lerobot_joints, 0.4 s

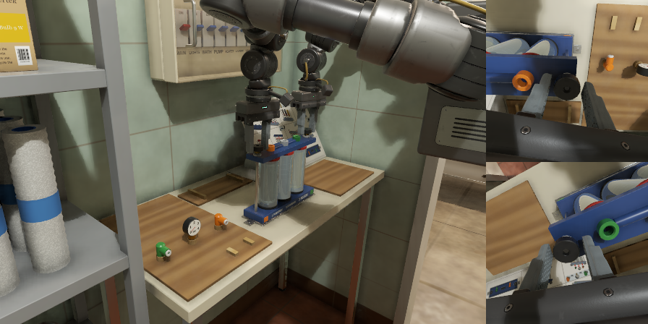R joints 121 0 -132 101 -44 23 -159, 503 -58 211, 0 0 -100, 21 98 0, 41. L joints 109 24 -111 106 -73 13 157, 511 185 211, 0 0 -100, 22 98 0, 41. Torso joints 756. Base. Camera -16 883 481, 60 -73 -34, -77 -64 1
{"right_j1.pos": 121.2, "right_j2.pos": 0.2, "right_j3.pos": -131.9, "right_j4.pos": 101.3, "right_j5.pos": -43.8, "right_j6.pos": 23.3, "right_j7.pos": -158.8, "right_grip.pos": 37, "left_j1.pos": 108.6, "left_j2.pos": 24.5, "left_j3.pos": -111.4, "left_j4.pos": 105.6, "left_j5.pos": -72.8, "left_j6.pos": 12.7, "left_j7.pos": 157.2, "left_grip.pos": 37, "t1.pos": 756.0, "forward.pos": 0.0, "left.pos": 0.0, "turn_left.pos": 0.0}

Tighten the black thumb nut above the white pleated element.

{"right_j1.pos": 121.3, "right_j2.pos": 0.0, "right_j3.pos": -132.1, "right_j4.pos": 101.2, "right_j5.pos": -43.6, "right_j6.pos": 23.5, "right_j7.pos": -160.5, "right_grip.pos": 19, "left_j1.pos": 108.3, "left_j2.pos": 24.5, "left_j3.pos": -111.1, "left_j4.pos": 105.7, "left_j5.pos": -72.9, "left_j6.pos": 12.6, "left_j7.pos": 159.2, "left_grip.pos": 19, "t1.pos": 756.0, "forward.pos": -0.1, "left.pos": 0.0, "turn_left.pos": 0.0}
